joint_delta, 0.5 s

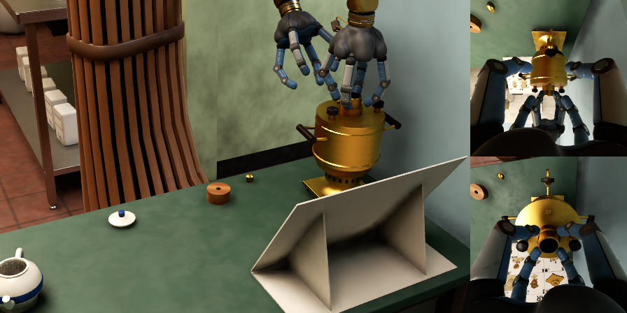R joints -61 48 76 76 -46 -90 -27, 698 1 281, 0 1 -100, 96 29 1, 55, tips 0 -38 178, 37 0 179, 0 37 179, -37 0 179. L joints 4 -25 -13 121 12 -52 -69, 527 81 268, 66 -32 -68, -14 84 -53, 95, tips 0 57 179, 57 0 178, 0 -57 179, -57 0 179. Torso joints 622. Base. Camera 1418 -1289 908, -56 67 -48, 76 65 3

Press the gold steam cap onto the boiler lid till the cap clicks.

R500500500500500500500484t500508500i491500500m500491500r509500500 Lt500500500i500500500m500499500r500500500
